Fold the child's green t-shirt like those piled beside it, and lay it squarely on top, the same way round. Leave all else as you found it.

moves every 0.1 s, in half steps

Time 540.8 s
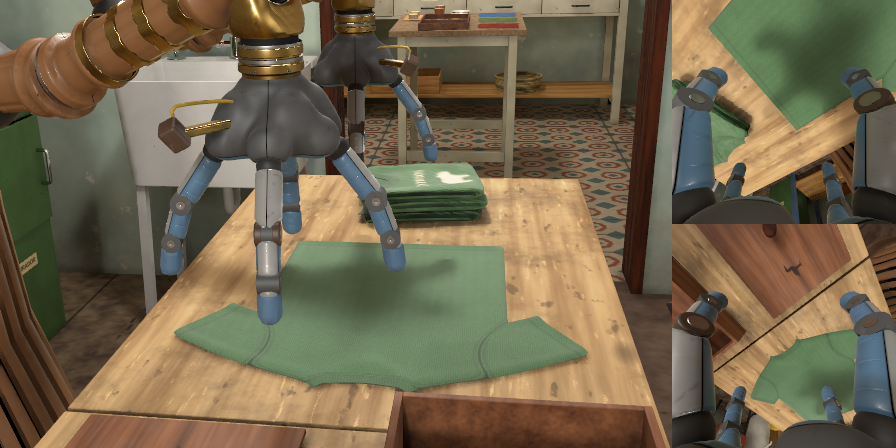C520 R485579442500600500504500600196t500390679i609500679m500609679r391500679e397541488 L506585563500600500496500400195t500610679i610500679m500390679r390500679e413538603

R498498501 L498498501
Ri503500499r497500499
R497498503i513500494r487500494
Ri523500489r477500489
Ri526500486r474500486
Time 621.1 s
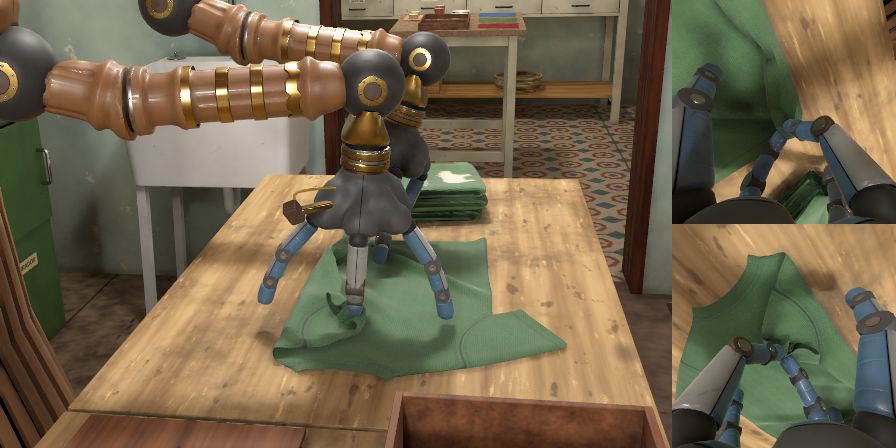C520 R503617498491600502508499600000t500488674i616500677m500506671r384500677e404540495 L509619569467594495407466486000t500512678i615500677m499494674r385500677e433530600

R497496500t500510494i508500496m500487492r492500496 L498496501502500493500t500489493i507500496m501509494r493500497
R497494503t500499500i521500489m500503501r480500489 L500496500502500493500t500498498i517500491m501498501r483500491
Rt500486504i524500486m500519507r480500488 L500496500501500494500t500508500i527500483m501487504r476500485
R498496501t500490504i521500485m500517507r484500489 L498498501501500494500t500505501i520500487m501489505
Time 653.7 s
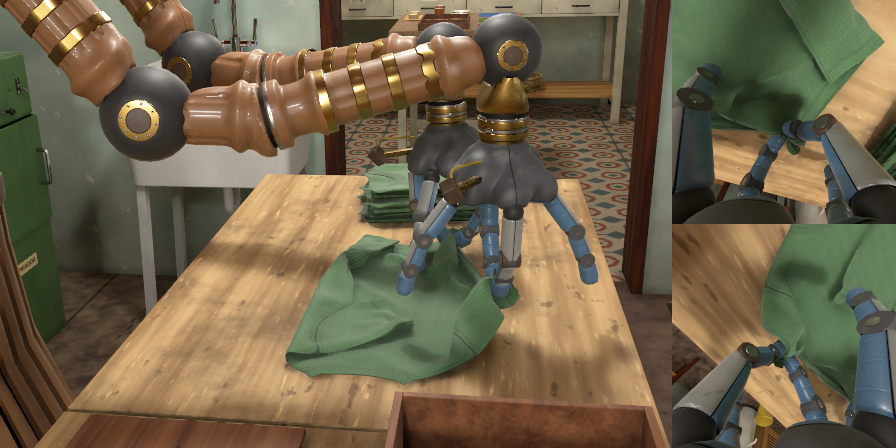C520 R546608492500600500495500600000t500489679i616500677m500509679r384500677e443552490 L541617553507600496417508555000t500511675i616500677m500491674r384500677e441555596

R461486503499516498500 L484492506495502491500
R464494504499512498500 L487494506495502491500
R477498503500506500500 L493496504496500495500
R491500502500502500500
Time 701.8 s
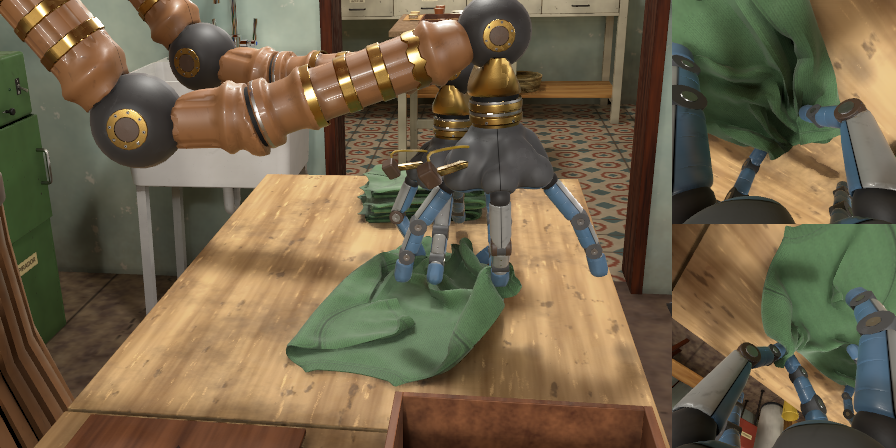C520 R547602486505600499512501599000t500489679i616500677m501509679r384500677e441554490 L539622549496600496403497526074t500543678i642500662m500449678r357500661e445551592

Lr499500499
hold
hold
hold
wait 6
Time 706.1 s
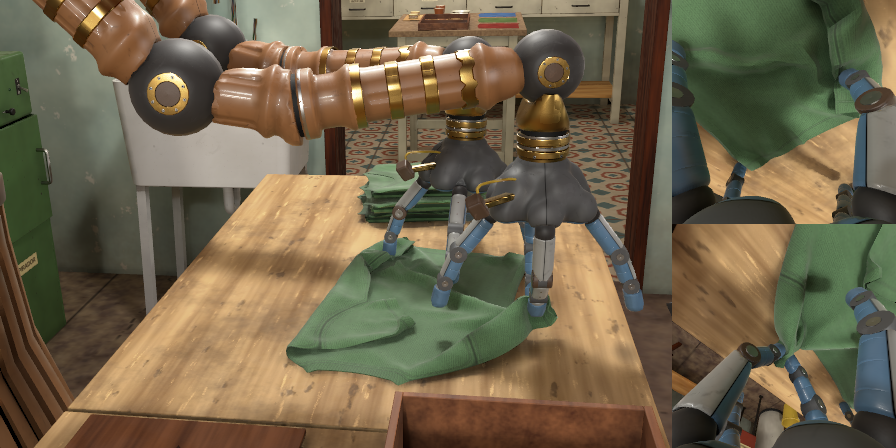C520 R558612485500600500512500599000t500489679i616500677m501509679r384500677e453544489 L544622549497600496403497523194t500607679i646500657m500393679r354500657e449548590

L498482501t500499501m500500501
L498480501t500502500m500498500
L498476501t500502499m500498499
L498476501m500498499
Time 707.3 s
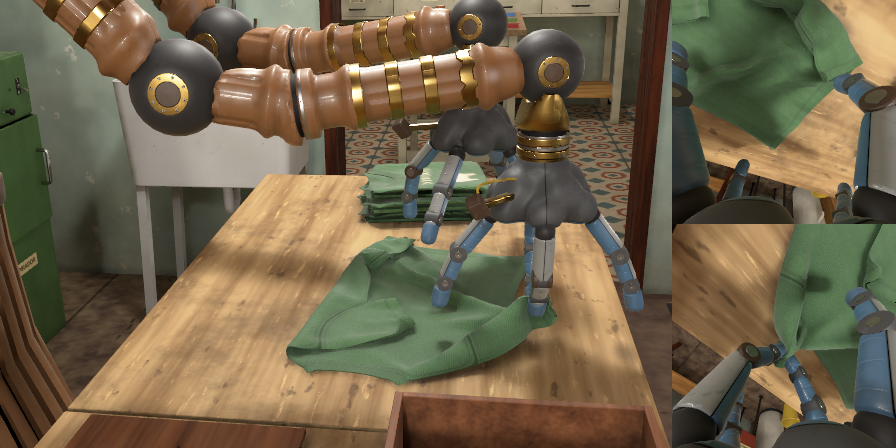C520 R558612485500600500512500599000t500489679i616500677m501509679r384500677e453544489 L547608547498600498415500553179t500599679i644500658m500400679r355500658e453544590

L519476495502534499500t500489503i498500502m500518503r505500504
L517480496500534497500t500499500i500500501m500504500r499500500
L513482494500534497500t500495498m500506498
L512484495502534499500t500494498m500505498
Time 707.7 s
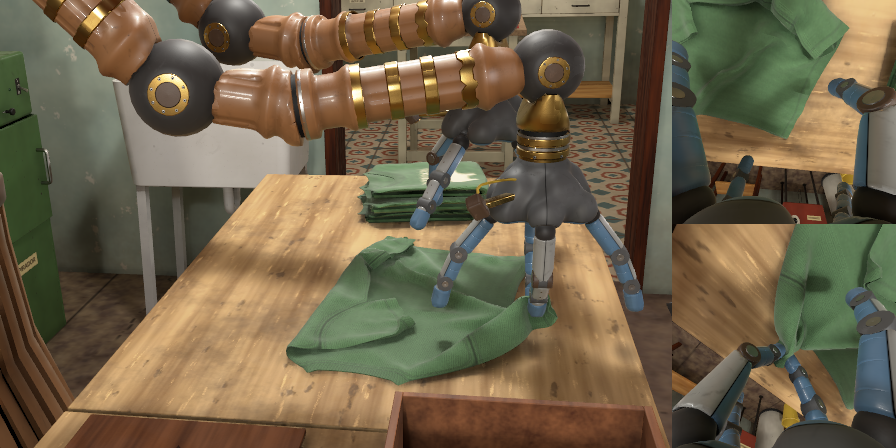C520 R558612485500600500512500599000t500489679i616500677m501509679r384500677e452544489 L552603545499600500435500576161t500592679i645500658m500411680r355500658e458540590

L510486497500532500500t500492500i501500499m500509499
L510486500499532498500t500491500m500511500
L507488499499532498500t500492500m500511500
L509488498500532500500t500493500m500512500
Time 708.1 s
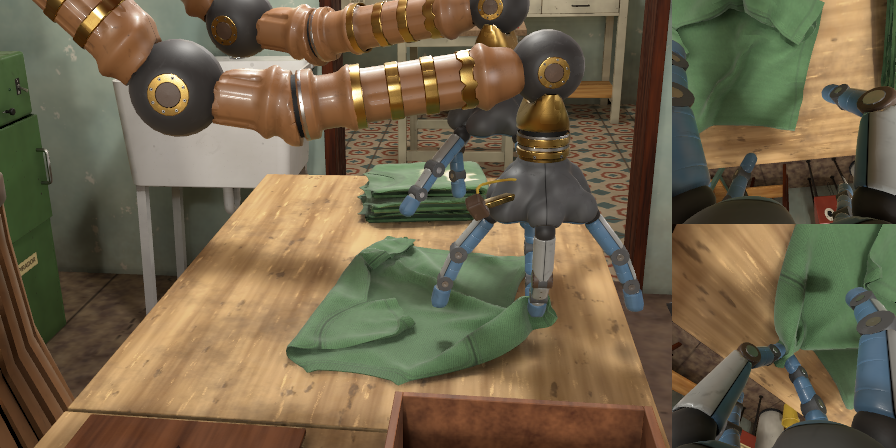C520 R558612485500600500512500599000t500489679i616500677m501509679r384500677e452544489 L555600544500600500457500590137t500580679i646500657m500423679r354500657e461537591

L509488498500532500500t500494500m500511500
L509488498500530500500t500493500m500506500
L506490498500528500500t500493500m500505500
L506488498499528498500t500491500m500507500
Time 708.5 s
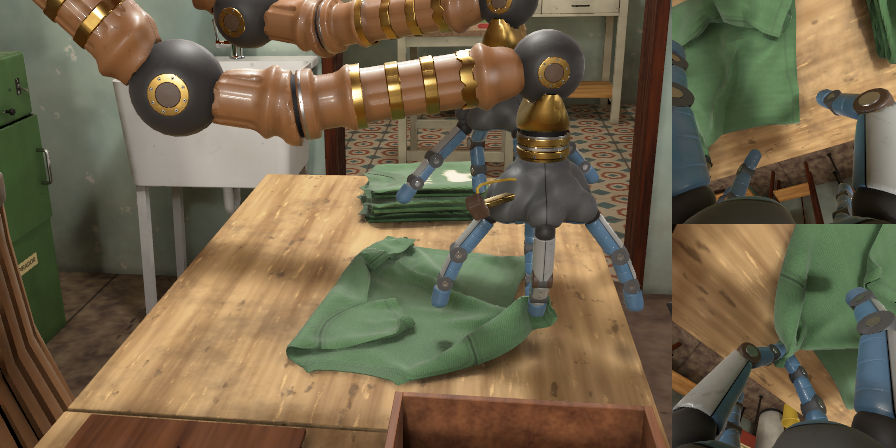C520 R558612485500600500512500599000t500489679i616500677m501509679r384500677e452544489 L557598543499600500479499598119t500572679i646500657m500433679r354500657e464534590

L506490501499528498500t500489500m500510500
L504492502500526500500t500488500m500507500
L506494501500524500500t500488500m500505500
L506496501500524500500t500489500m500506500
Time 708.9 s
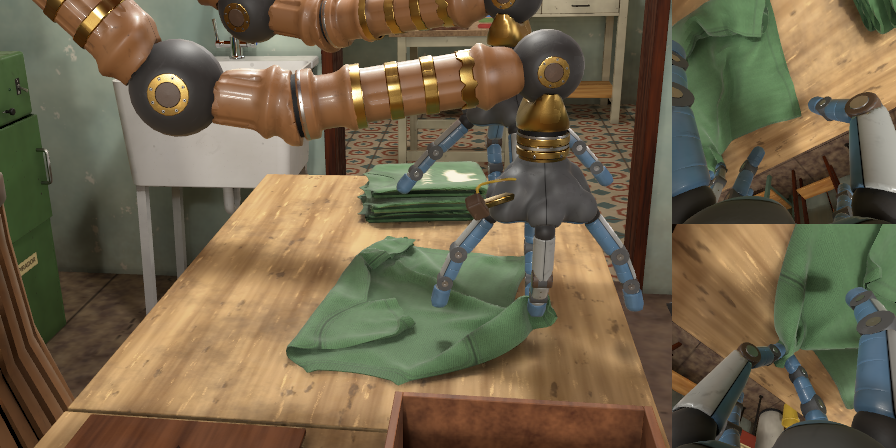C520 R558612485500600500512500599000t500489679i616500677m501509679r384500677e452544489 L559597543500600500500500600095t500557679i646500657m500442679r354500657e466532591

L506496501500522500500t500495500m500506500
L503496500500520500500t500495500m500506500
L500496500499518498500t500495500m500506500
L498496501499514498500t500497499m500505499
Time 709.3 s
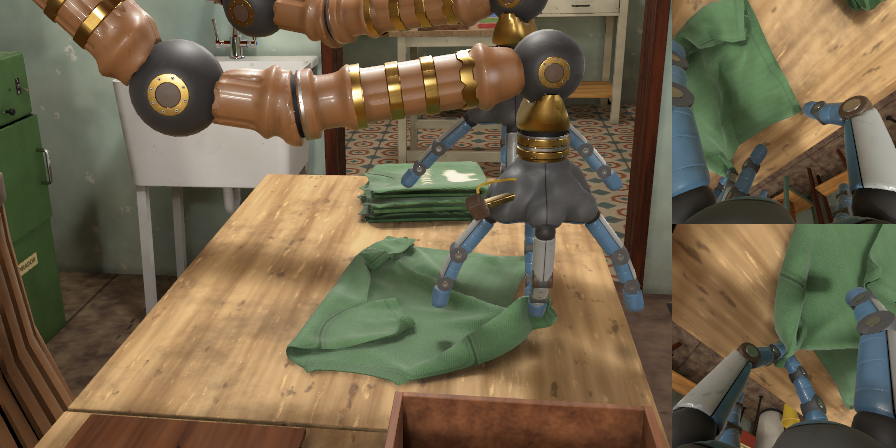C520 R558612485500600500512500599000t500489679i616500677m501509679r384500677e452544489 L560597543500600501515499599082t500550679i646500657m500448679r354500657e467530591

L497498503500508500500t500490497i495500504m500515496r505500505
Lt500499500i501500500m500502500r500499500
Lt500496500i499500501m500505499r502500501
Lt500504502i502500498m500495502r499500498
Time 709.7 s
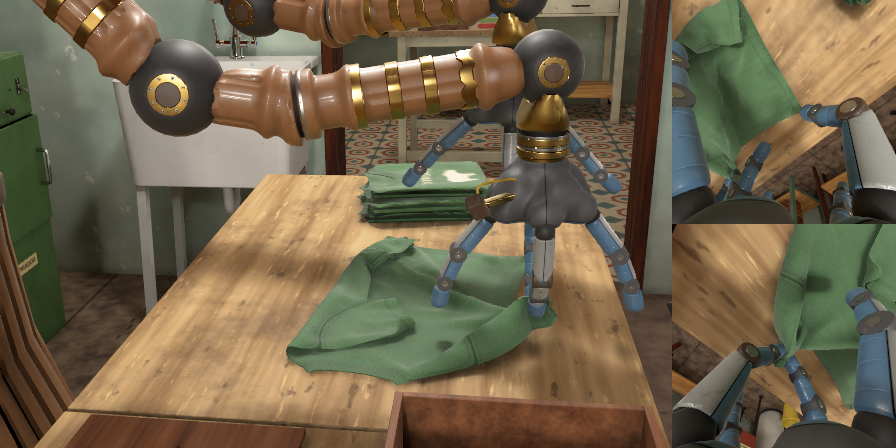C520 R558612485500600500512500599000t500489679i616500677m501509679r384500677e452544489 L560597542500600500520500598067t500544678i645500658m500457678r356500660e468530591

L498498501r495500496
L498510494500504500500r495500496
L498522488500508500500t500500499m500499500r495500496
L500530482500510500500t500499500r497500497
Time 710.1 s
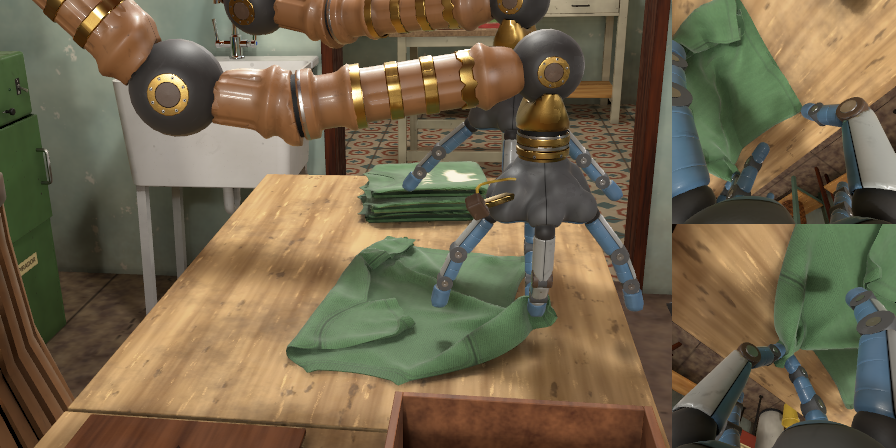C520 R558612485500600500512500599000t500489679i616500677m501509679r384500677e452544489 L561599541499600501522500598073t500547679i646500657m500454679r356500659e468529590

L502534480499510498500t500499500m500501500
L501538479499512498500t500496499i498500502m500506498r500500499
L499540480499514498500t500499500i501500500m500501500r496500497
L499538483499514498500i501500500r497500497
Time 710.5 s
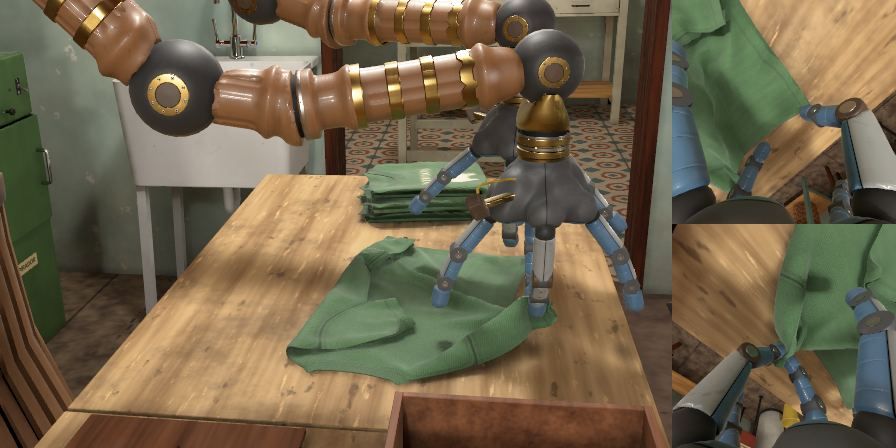C520 R558612485500600500512500599000t500489679i616500677m501509679r384500677e452544489 L562608536499600500532500595067t500544678i646500658m500457678r358500661e470524585

L499538486499514498500m500499500r496500496
L497532490499514498500m500499500r496500496
L496530498499510498500
L495526504r495500496
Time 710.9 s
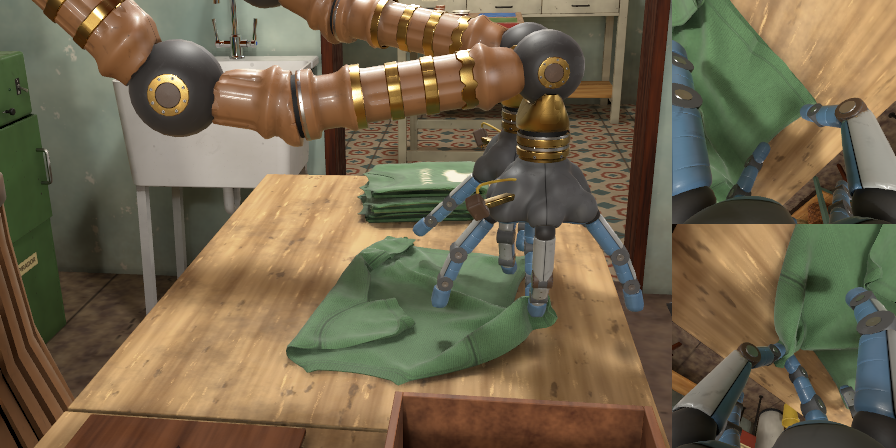C520 R558612485500600500512500599000t500489679i616500677m501509679r384500677e452544489 L562617533499600500541500591069t500545679i645500658m500456678r357500661e472517579

L494518505r495500496
L492508506r497500497
hold
hold
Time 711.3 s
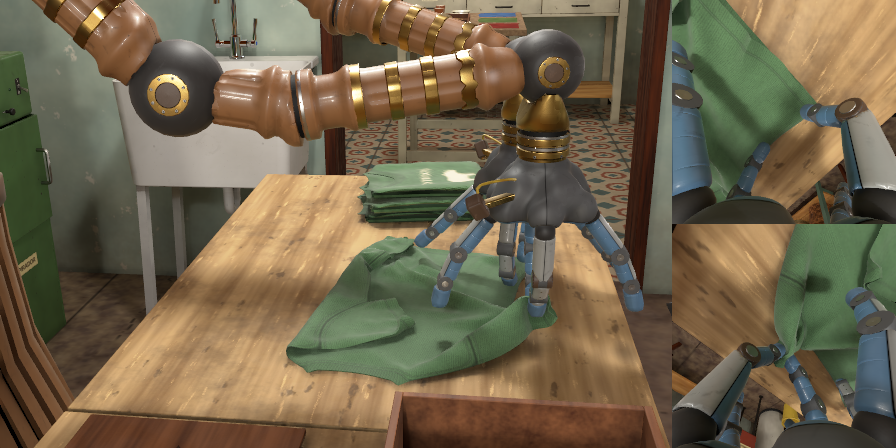C520 R558612485500600500512500599000t500489679i616500677m501509679r384500677e452544489 L562620533499600500541500591069t500545679i645500658m500455678r355500659e474511576

L489494506502502499500r497500497
L489494506
hold
hold
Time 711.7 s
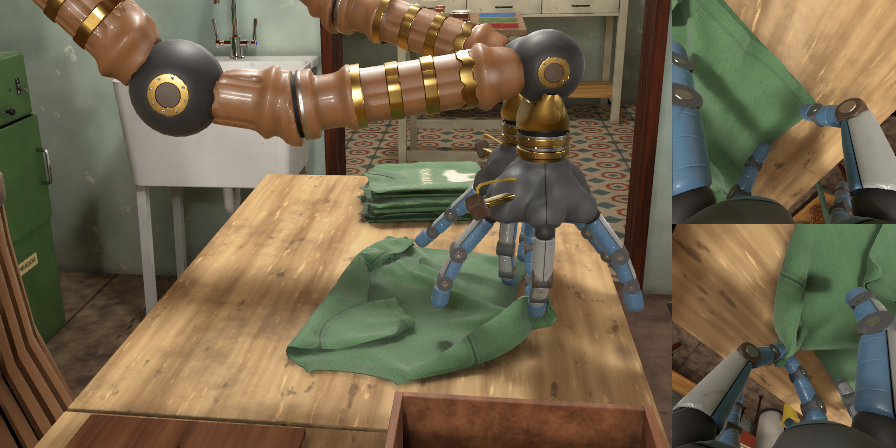C520 R558612485500600500512500599000t500489679i616500677m501509679r384500677e452544489 L563620533500600501542499591069t500545679i645500658m500455678r356500660e474510575

hold
hold
Le498508504
L489492506e493530514
R498496501e513506500 Le491544518
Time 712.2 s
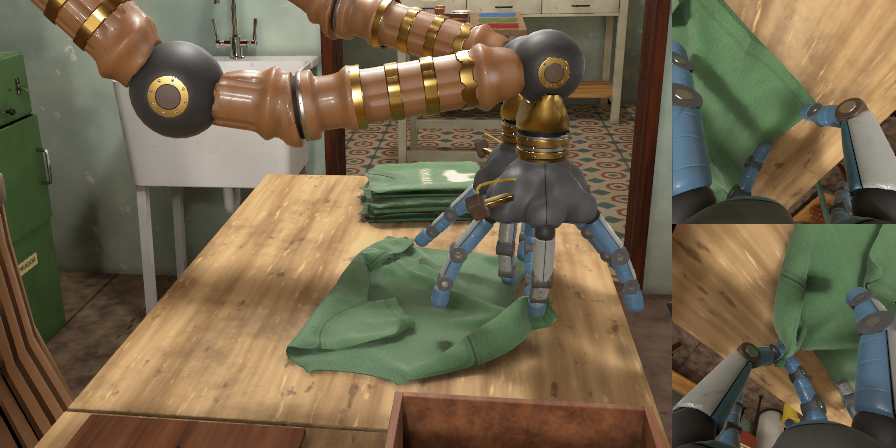C520 R558612485500600500512500599000t500489679i616500677m501509679r384500677e452545489 L562620533500600501542499591069t500545679i645500658m500455678r356500660e473515577

Re513514500 Le493546514
Re513520500 Le498542510
Re512522498 Le501536507
Re513520500 Le504528505
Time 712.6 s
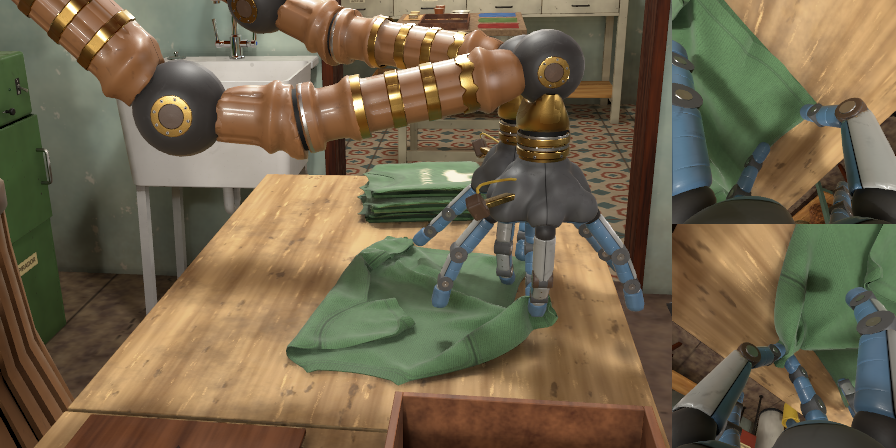C520 R558612485501600500512500599000t500489679i616500677m501509679r384500677e453551489 L562620533500600501542499591069t500545679i645500658m500455678r356500660e470529581

Re513518500 Le506520501
R497498503e513512500 L495498504e506512498
Re512506498 Le507502496
L497498503
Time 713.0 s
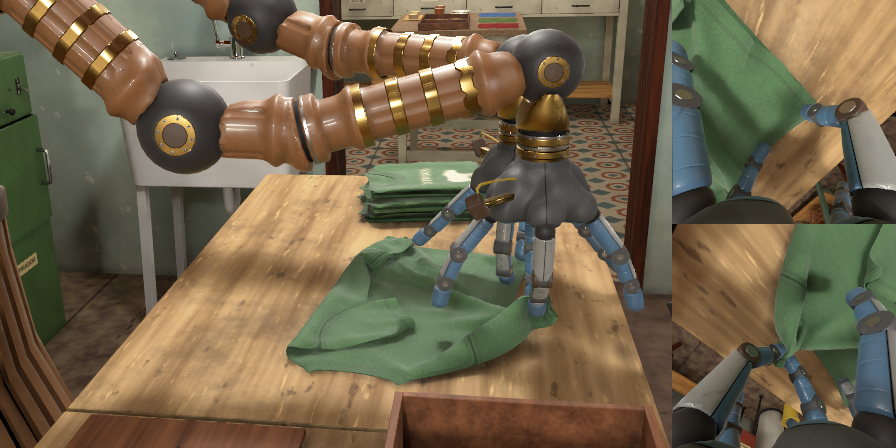C520 R558612485501600500512500599000t500489679i616500677m501509679r384500677e453556489 L562620534500600501542499591069t500545679i645500658m500455678r356500660e470535583

hold
hold
hold
L495502504
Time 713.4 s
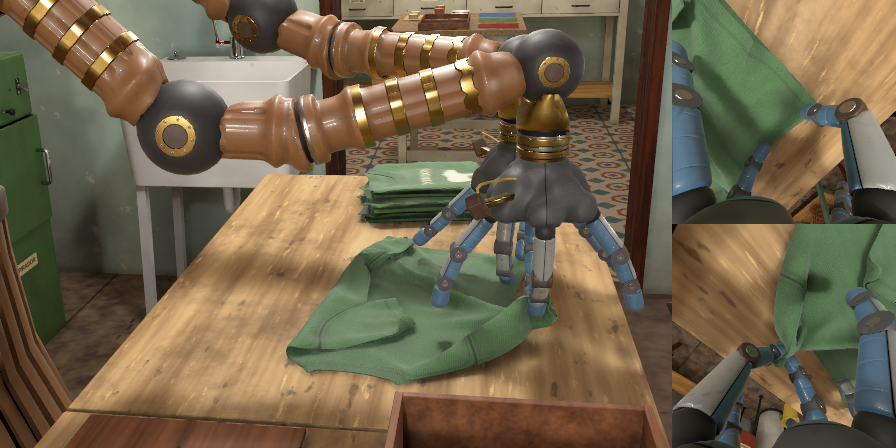C520 R558612485500600500512500599000t500489679i616500677m501509679r384500677e453556489 L562620533500600501542499591069t500545679i645500658m500455678r356500660e470535583

L494506502
L493510504
L494512505
L494512505
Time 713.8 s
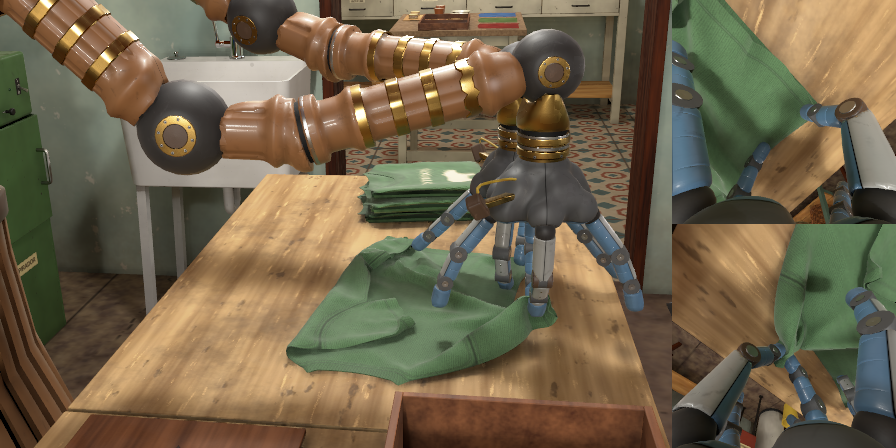C520 R558612485500600500512500599000t500489679i616500677m501509679r384500677e453556489 L561622534500600501542499591069t500545679i645500658m500455678r356500660e470535583

L493512504m500500501
Lt500498500m500502500r498500498
L494512505t500494498i498500502m500507498r501500500
Lt500491497i493500506m500511497r505500504
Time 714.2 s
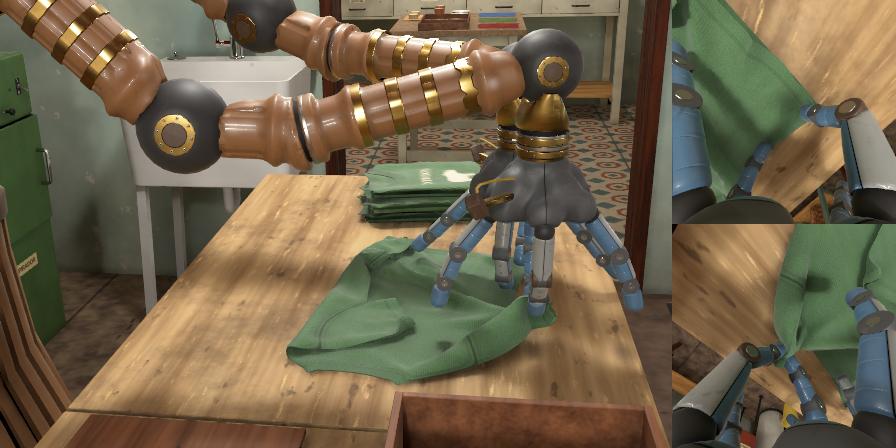C520 R558612485500600500512500599000t500489679i616500677m500509679r384500677e454555489 L561622534500600501542499591065t500542678i645500659m500458677r358500661e470535582

Li490500508r507500506
Lt500497500i491500507m500504500r506500505
L493506504t500501502i492500506m500499502r504500503
Lt500502502i494500504m500496502r502500501
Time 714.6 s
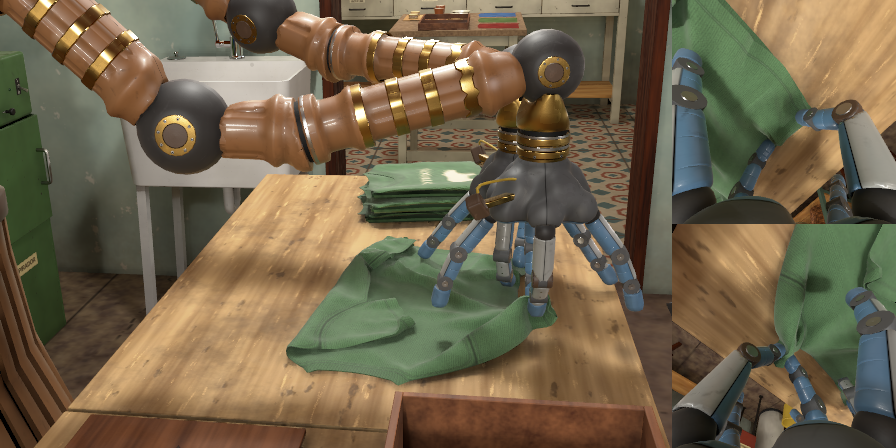C520 R558612485500600500512500599000t500489679i616500677m500509679r384500677e454555489 L561623534500600501542499591050t500536676i634500667m500466675r367500669e470535582

Lt500502502i498500502m500496502r498500498
Li501500499m500495502r495500496
Lt500503502r492500494
Li504500497
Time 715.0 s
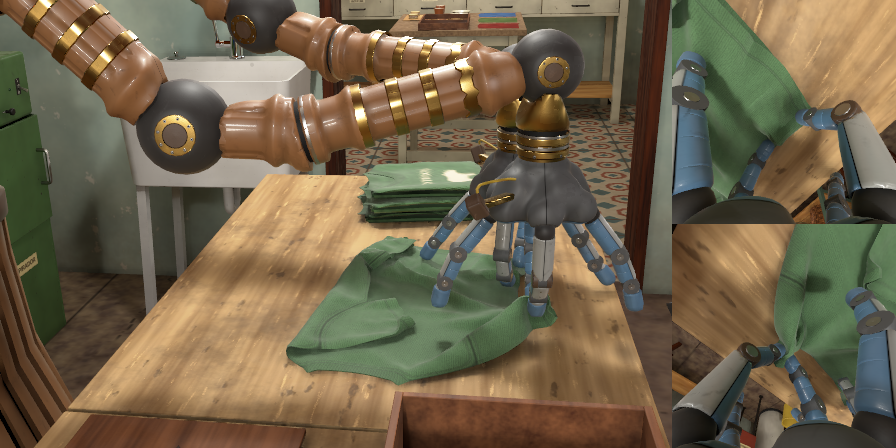C520 R558612485500600500512500599000t500489679i616500677m500509679r384500677e454555489 L561622534501600501542499591051t500536677i632500669m500465676r370500670e470535582

Lt500504502i514500489m500494503r486500489
L494508505m500496502r487500489
Lt500494498i504500497m500509497r492500493
Lt500486494i496500503m500520491r501500501
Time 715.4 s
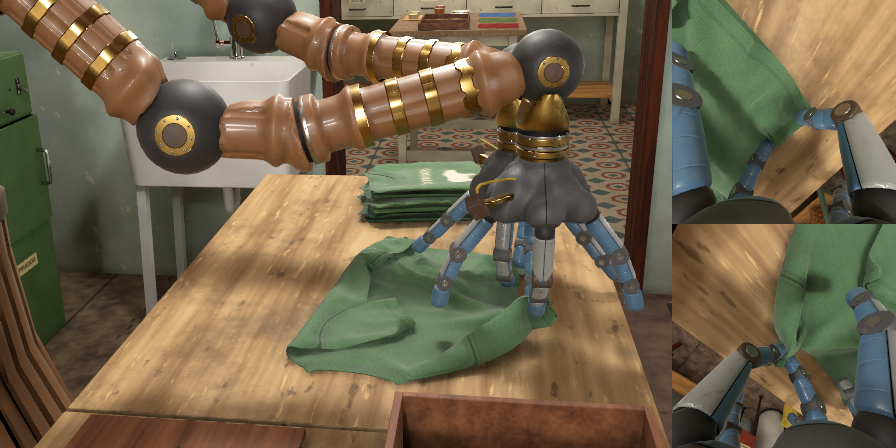C520 R558612485500600500512500599000t500489679i616500677m500509679r384500677e454555489 L561622534500600501542499591050t500535676i644500659m500466676r359500662e470535582

Lt500482492i491500507m500526488r505500504
L495502504t500484493i492500506m500523489r507500505
Lt500491497i492500506m500513495r507500505
Lt500494499i492500505r507500505
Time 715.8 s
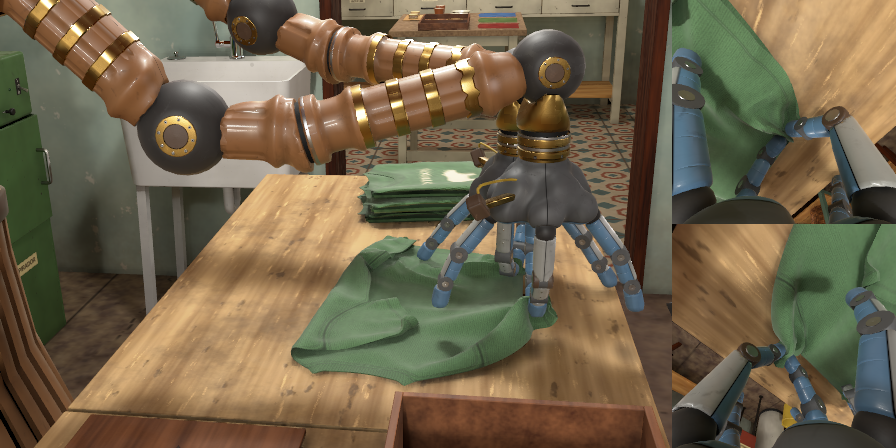C520 R558612485500600500512500599000t500489679i616500677m500509679r384500677e453556489 L561624534500600501542499591003t500515668i634500667m500492664r367500668e470535583

L498496504t500496501i492500505m500503501r508500505
L498496504t500497502i492500505m500500504
Lt500499504i492500505m500497507
L495498504t500500504i493500504m500496507r504500502
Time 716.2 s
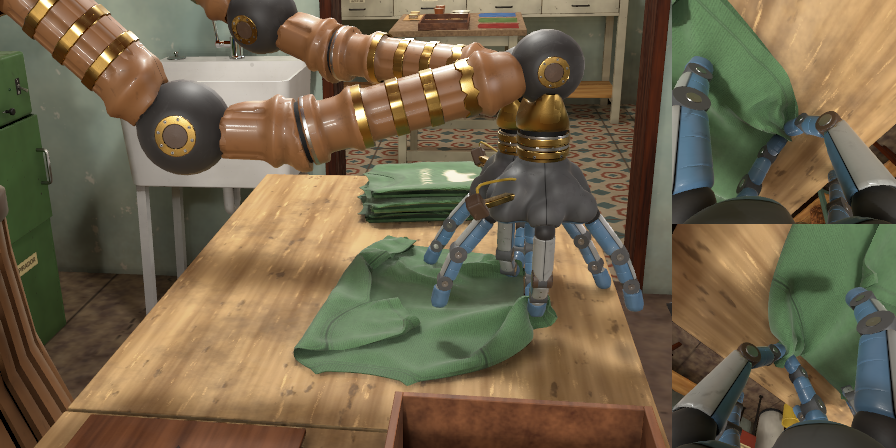C520 R558612485500600500512500599000t500489679i616500677m500509679r384500677e453556489 L561623534500600501542499591003t500514673i624500673m500491669r375500673e470535583

Lt500500503m500497505r504500502
L495500504t500502502i502500499m500497503r499500500
Lt500507503i514500491m500493503r488500492
Lt500511504i516500490m500488504r485500490
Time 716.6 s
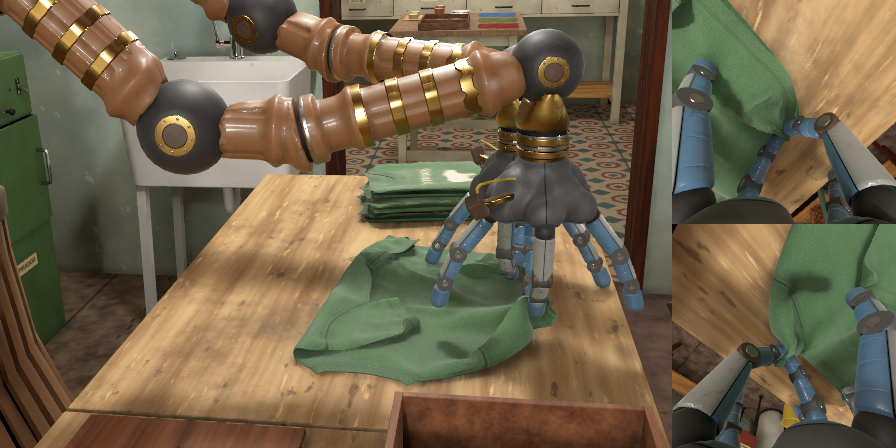C520 R558612485500600500512500599000t500489679i616500677m500509679r384500677e454556489 L561623534500600501542499591007t500513674i626500673m500487674r373500672e470535583

Lt500512504i520500485m500488504r487500491
Lt500512504i512500490m500488504r487500490
L495504507t500507504i508500493m500492504
Lt500503502m500497502
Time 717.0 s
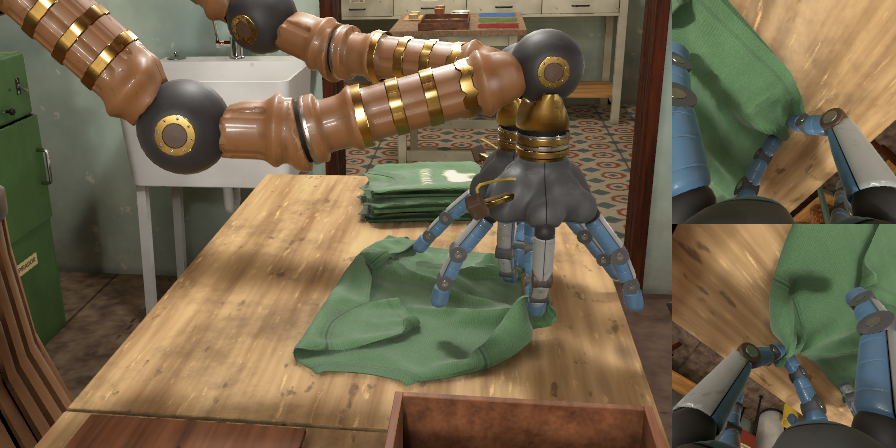C520 R558612485500600500512500599000t500489679i616500677m500509679r384500677e454555489 L562622534500600501542499591024t500522677i644500659m500478677r356500660e470535583

Lt500493497i497500502m500511495r501500500
L494506505t500484491i492500506m500524486r505500504
Lt500480488i492500506m500529481r508500507
Lt500487492i492500506m500519487r507500505
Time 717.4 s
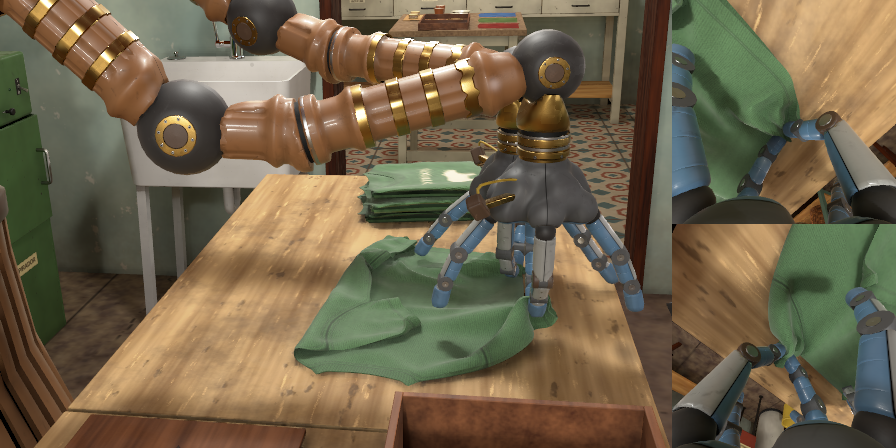C520 R558612485500600500512500599000t500489679i616500677m500509679r384500677e454556489 L561623535500600501542499591000t500511672i639500663m500491670r363500665e470536583

Lt500492496i492500506m500513492r505500504
Lt500494497i492500505m500511494r505500504
Lt500494497i492500505m500509495r507500504
Lt500496499i492500505m500506498r503500502
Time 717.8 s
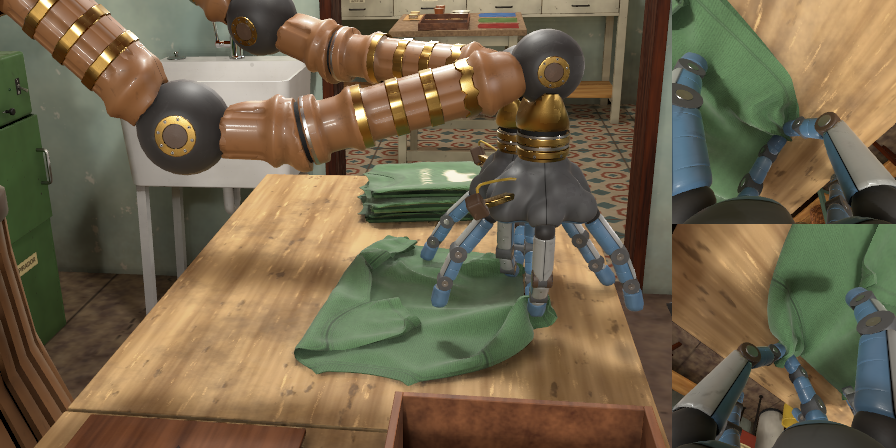C520 R558612485500600500512500599000t500489679i616500677m500509679r384500677e453556489 L561623535500600501542499591001t500512673i630500669m500492671r368500669e470536583

Lt500498501i492500505m500501501
Lt500501502i492500504m500498503r496500498
Lt500502502i492500504m500497503
Lt500503502i497500502m500496503r496500497
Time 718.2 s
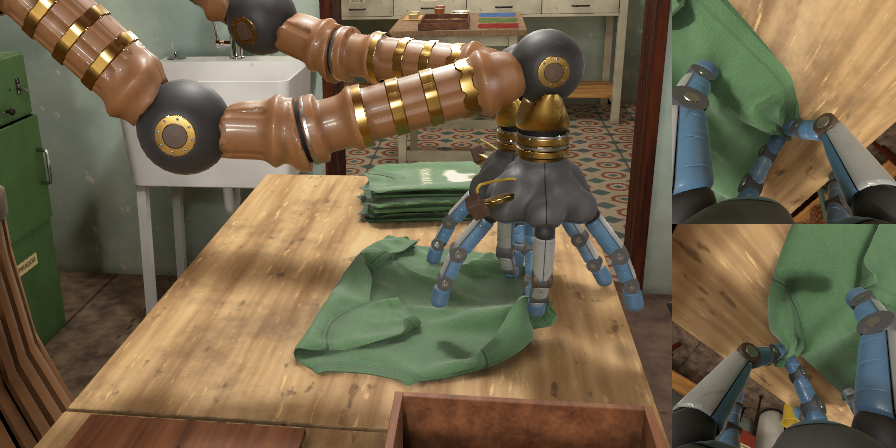C520 R558612485500600500512500599000t500489679i616500677m500509679r384500677e453556489 L561623535500600501542499591002t500512675i620500674m500489674r373500672e470536583

Li503500499r496500497
Lt500504502i508500496m500496502
Lt500504503i510500494r497500498
Lt500505503i511500493m500495503r497500498
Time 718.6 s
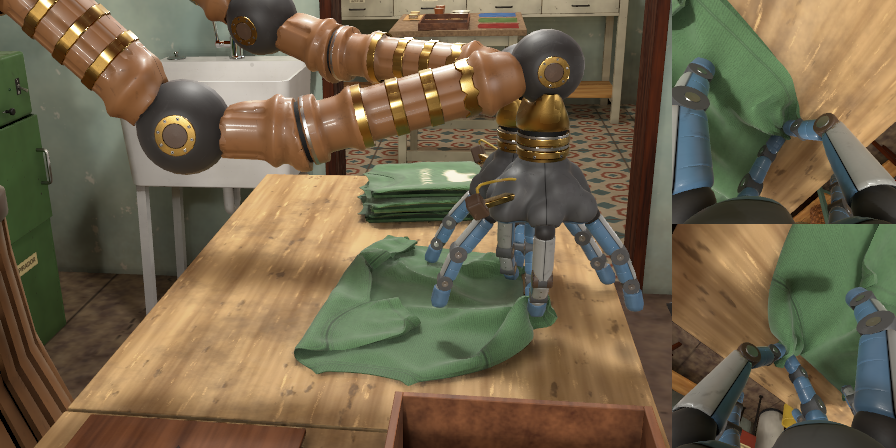C520 R558612485500600500512500599000t500489679i616500677m500509679r384500677e454555489 L561623535500600501542499591005t500512675i625500672m500487675r368500669e470536583

Li510500494r496500497
Li509500494r495500496
Li507500495r495500496
Li505500496m500496502r495500496
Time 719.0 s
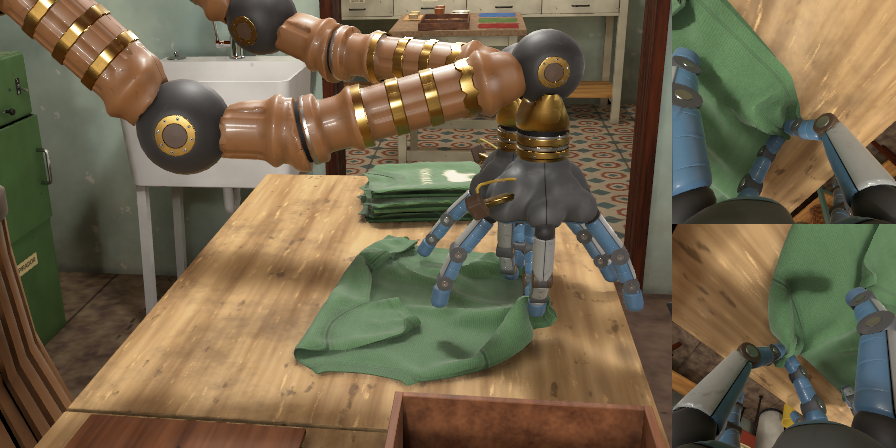C520 R558612485500600500512500599000t500489679i616500677m500509679r384500677e454555489 L561622535500600501542499591007t500513676i636500665m500486676r364500666e470536583

Lt500501501i504500497m500501500r496500497
Lt500494497i499500501m500511494r501500501
Lt500487492i492500505m500521486r506500504
Lt500486491i492500506m501522485r508500506
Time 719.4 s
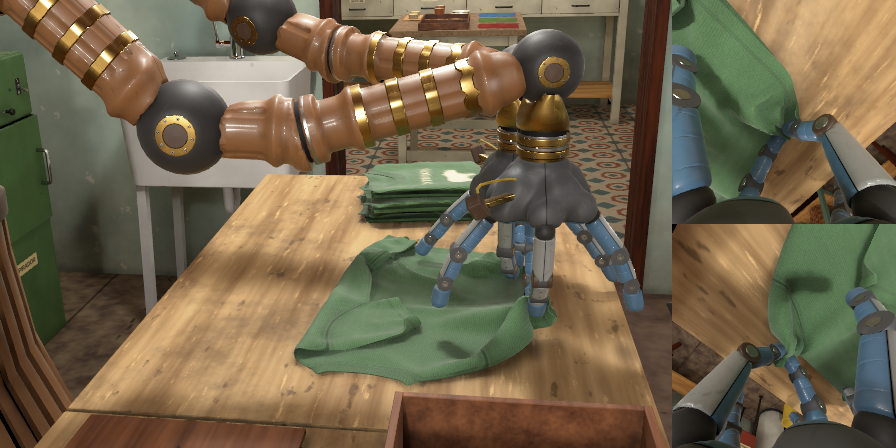C520 R558612485500600500512500599000t500489679i616500677m500509679r384500677e454556489 L561623535500600501542499591001t500510674i637500665m499490674r363500665e470536583

Lt500484490i492500505m501525482r508500506
Lt500484489i492500505m500525481r508500505
L495500504i492500505m500526481r508500505
Lt500484489i492500505
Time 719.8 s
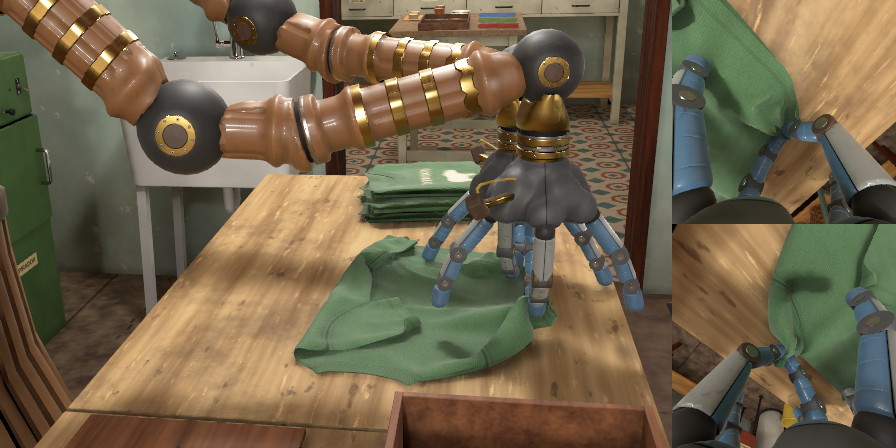C520 R558612485500600500512500599000t500489679i616500677m500509679r384500677e454556489 L561623535500600501542499591000t500510674i627500671m499490674r373500672e470536583

Li491500505r506500503
Li492500504
Lr505500502
Li496500501r505500502
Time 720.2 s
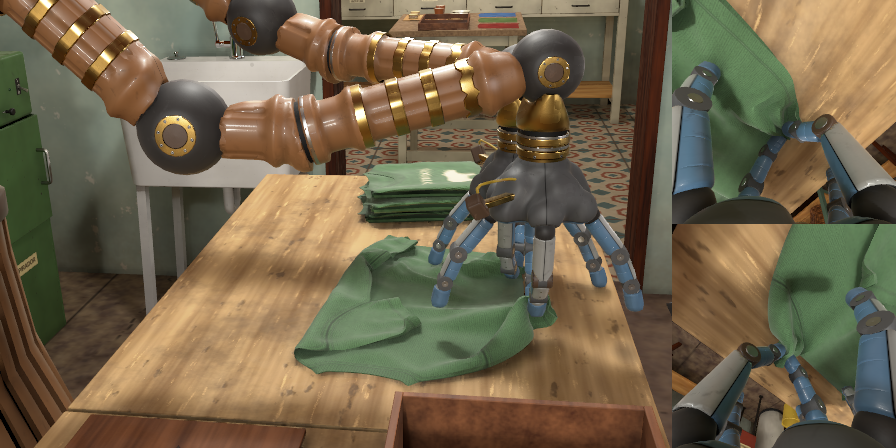C520 R558612485500600500512500599000t500489679i616500677m500509679r384500677e453556489 L561623535500600501542499591000t500510674i618500676m499490674r379500675e470536583

Lr505500502
Li498500501
hold
R495492504 L495492504
R493484504 L494482505
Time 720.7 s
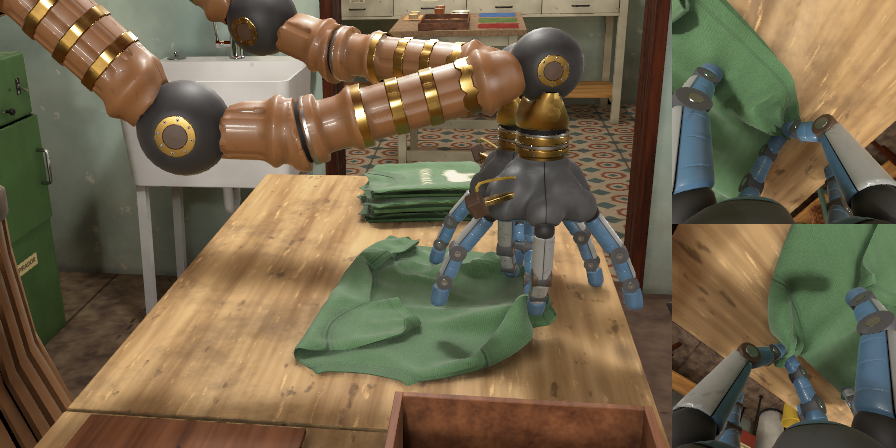C520 R558611485500600500512500599000t500489679i616500677m500509679r384500677e453556489 L561622535500600501542499591000t500510674i616500677m499490674r384500677e470536583

R490478503 L494472505t500483489
R488474505 L495468504499498498500
R485472507499500498500 L495470507498496494500
R484474508499500496500 L492474509496496493500t500483488
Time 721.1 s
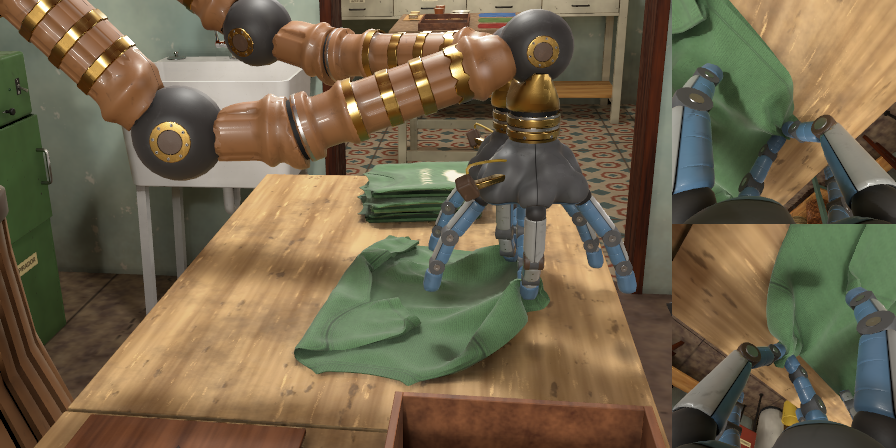C520 R556607486501600499512501599000t500489679i616500677m500509679r384500677e452557489 L561616535502600500540499591000t500510675i615500677m499490674r384500677e467540586

R482476510499500493500 L488478510498496491500
R479478509498500491500 L486480509498496491500
R481480508498500494500 L486484509498496494500
R484486508499500496500 L489488509498496494500
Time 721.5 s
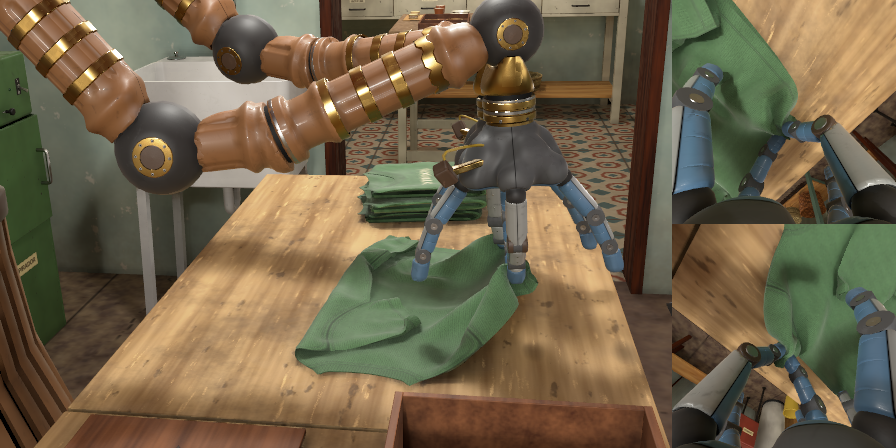C520 R552602488508600498512501599000t500489679i616500677m500509679r384500677e446562490 L559612537509600498537499593000t500510675i615500677m500490674r384500677e462548591

R491490505499500496500 L494494505
R494496502
hold
hold
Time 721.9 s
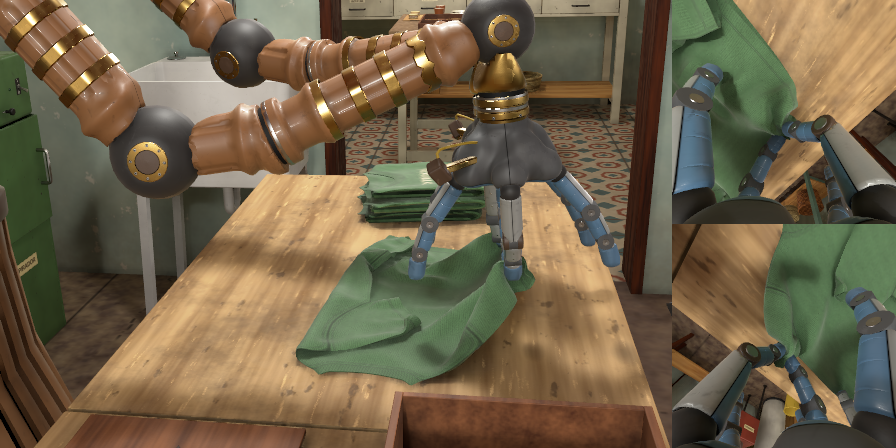C520 R551601488509600498512501599000t500489679i616500677m500509679r384500677e445563490 L558612537510599498537499593000t500510675i615500677m500490674r384500677e461550592

hold
hold
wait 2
R488500505500502500500 L491494505500498497500
R478500508499504498500 L485492507499498496500
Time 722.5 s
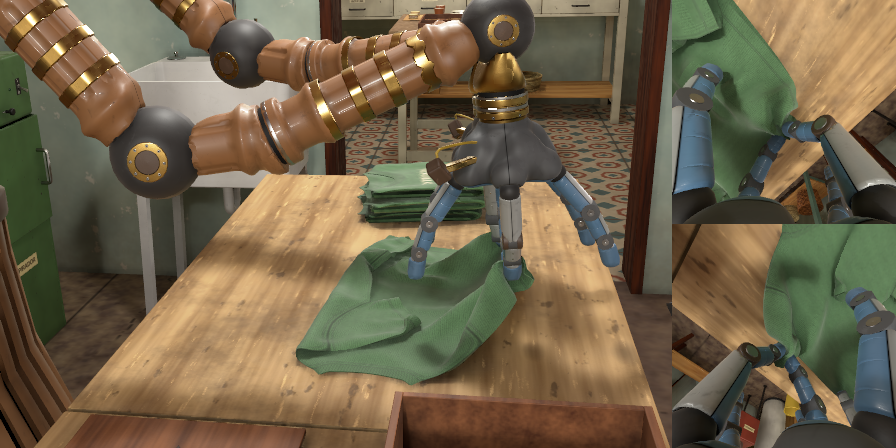C520 R550601488509600498513501599000t500489679i616500677m500509679r384500677e444564490 L558611538511599498536498593000t500510675i615500677m500490674r384500677e460551592

R474500509 L479492509499500496500
R472500510500502497500 L478492511499500496500
R469502513499504496500 L477492513498498494500
R466504512499504496500 L477492516498498494500
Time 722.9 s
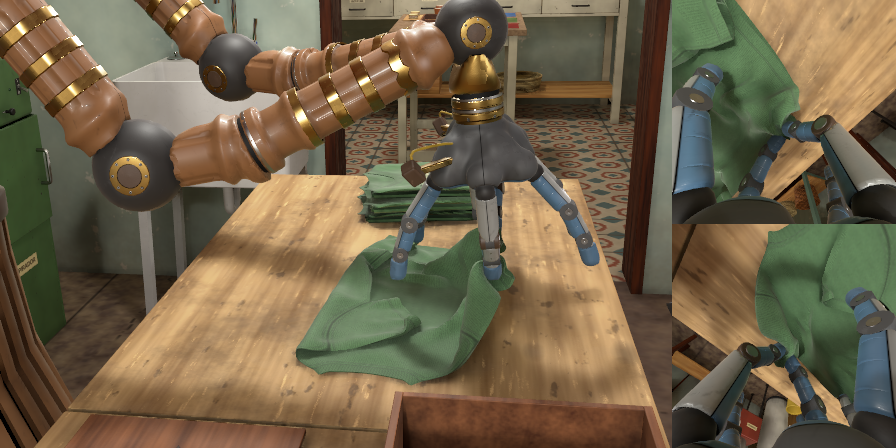C520 R544602490511599497516501599000t500489679i616500677m500509679r384500677e438568492 L554609539515599497535498594000t500510675i615500677m500490674r384500677e455557595

R465506514499504496500 L476494518498498494500
R464506516500504497500 L476496515499498493500
R463506518500504497500 L476496515499500493500
R464506516 L473496514498500494500
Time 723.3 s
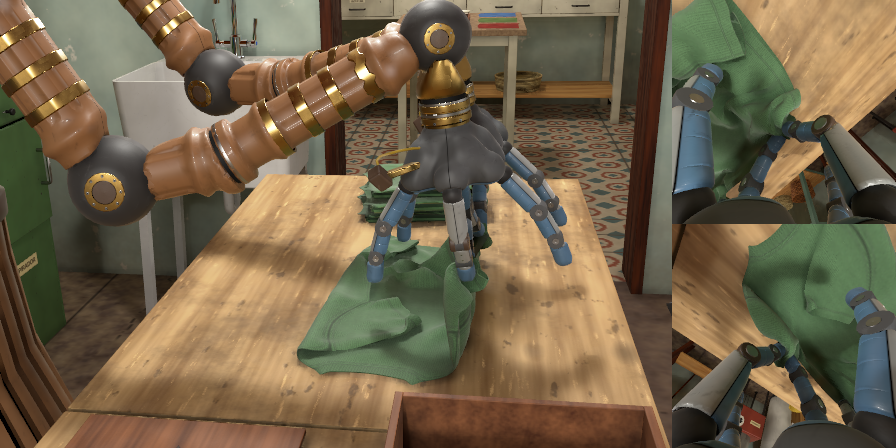C520 R537603493514599497519501598000t500489679i616500677m501509679r384500677e429573493 L549608543520598495534497594000t500510675i615500677m500490674r384500677e448563599

R465508514500502500500 L473496514499498496500
R465508511500504500500 L476496512499498496500
R465510508 L477496513499498496500
R465512508500502500500 L477498513499498496500
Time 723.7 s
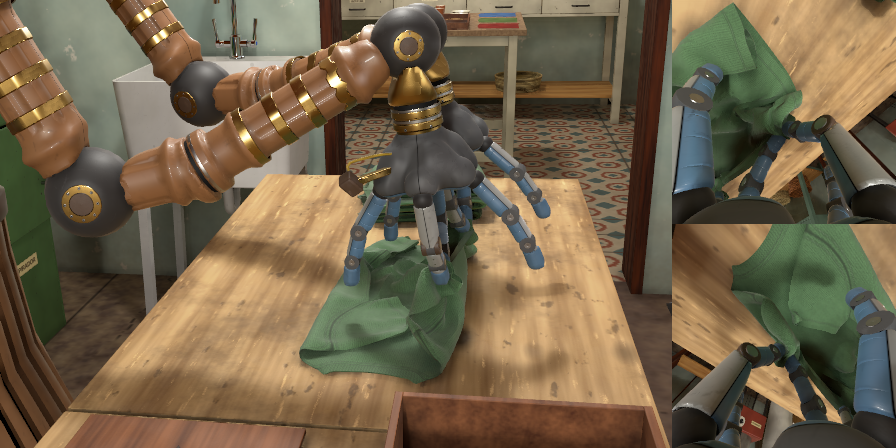C520 R530605495515599496521500598000t500489679i616500677m501509679r384500677e422576494 L544608545524597494533497594000t500510675i615500677m500490674r384500677e441568602

R466514510 L480500511
R466516510500502500500 L481502508500498500500
R469514510 L484500508
R472512510500502500500 L485502507500498500500
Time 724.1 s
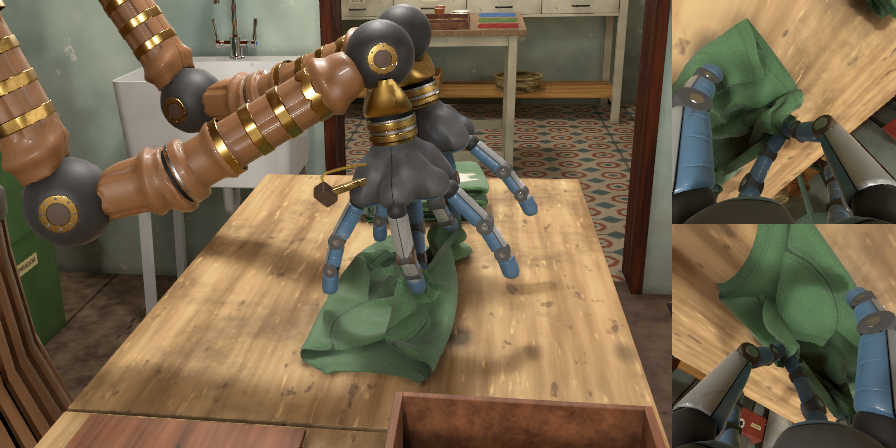C520 R522609498515599496522500598000t500489679i616500677m501509679r384500677e415579495 L540608547525597494532497595000t500510675i615500677m500490674r384500677e437571603

R477508506 L487504506
R481506505 L489502506
L494500505
R496500501
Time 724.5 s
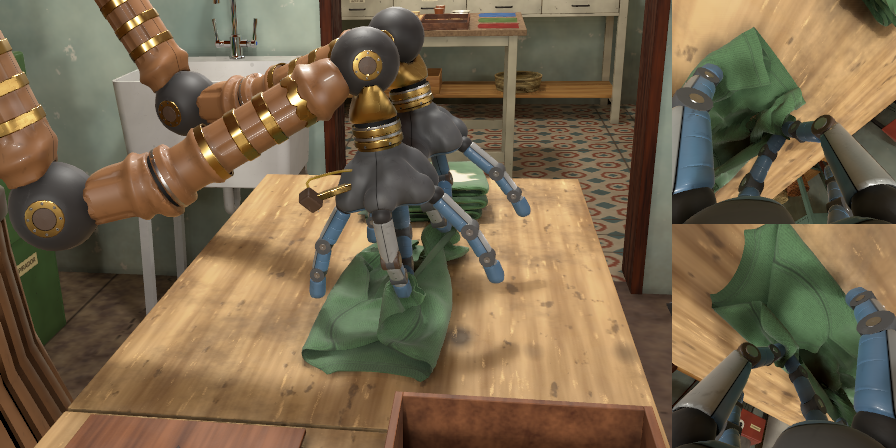C520 R519611499516599496523500597000t500489679i616500677m501509679r384500677e411581495 L538609548525597494531497595000t500510675i615500677m500490674r384500677e435572604

hold
hold
hold
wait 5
L493500504
